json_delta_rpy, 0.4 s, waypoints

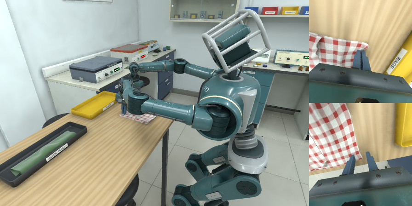R 620 -123 41, 1 0 -100, 100 -1 1, 33. L 598 53 15, 20 -2 -98, 98 0 20, 3. Base. Camera 11 843 578, 38 -80 -46, -90 -43 0

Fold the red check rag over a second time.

{"right": {"position": {"x": -9.2, "y": 0.0, "z": -18.6}}, "left": {"position": {"x": 0.0, "y": 0.6, "z": -3.1}, "rotation": {"roll": 0.1, "pitch": 0.2, "yaw": -0.1}, "grip": 0.05}, "base": {"forward": 0.0, "left": 0.2, "turn_left": 0.0}}
